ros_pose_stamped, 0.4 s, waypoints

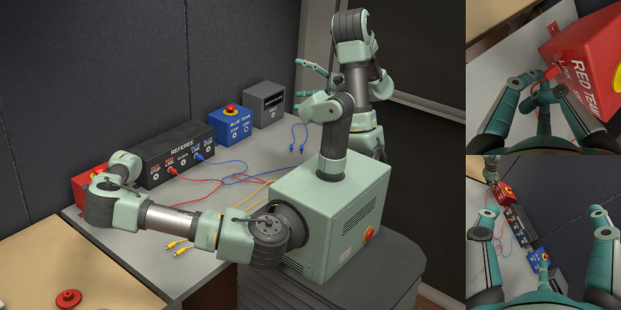R 346 -311 386, 83 56 -7, 54 -75 37, 142, tips 0 -82 147, 71 41 147, -71 41 147. L 659 222 52, 49 0 -87, 87 0 49, 16, tips 0 -28 101, 10 -1 148, -9 -2 149. Base. Camera -474 884 1027, 58 -63 -53, -73 -68 1
right_pose: {position: {x: 0.3459, y: -0.3112, z: 0.3862}, orientation: {x: -0.648, y: -0.342, z: -0.677, w: 0.075}}
right_gripper: {position: 0.1421}
right_thumb: {thumb_x: 0.0000, thumb_y: -0.0818, thumb_z: 0.1467}
right_index: {index_x: 0.0707, index_y: 0.0408, index_z: 0.1467}
right_middle: {middle_x: -0.0707, middle_y: 0.0408, middle_z: 0.1467}
left_pose: {position: {x: 0.6594, y: 0.2225, z: 0.0524}, orientation: {x: 0.685, y: 0.684, z: 0.180, w: 0.178}}
left_gripper: {position: 0.0156}
left_thumb: {thumb_x: 0.0000, thumb_y: -0.0281, thumb_z: 0.1012}
left_index: {index_x: 0.0096, index_y: -0.0015, index_z: 0.1483}
left_middle: {middle_x: -0.0092, middle_y: -0.0024, middle_z: 0.1487}
base: {forward: 0.0000, left: 0.0000, turn_left: 0.000}

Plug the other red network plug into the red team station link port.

right_pose: {position: {x: 0.3464, y: -0.3112, z: 0.3860}, orientation: {x: -0.648, y: -0.342, z: -0.677, w: 0.075}}
left_pose: {position: {x: 0.6636, y: 0.2227, z: 0.0557}, orientation: {x: 0.683, y: 0.683, z: 0.183, w: 0.184}}
left_gripper: {position: 0.0263}
left_thumb: {thumb_x: 0.0000, thumb_y: -0.0280, thumb_z: 0.1012}
left_index: {index_x: 0.0168, index_y: -0.0061, index_z: 0.1480}
left_middle: {middle_x: -0.0162, middle_y: -0.0063, middle_z: 0.1487}
base: {forward: 0.0000, left: 0.0001, turn_left: 0.000}
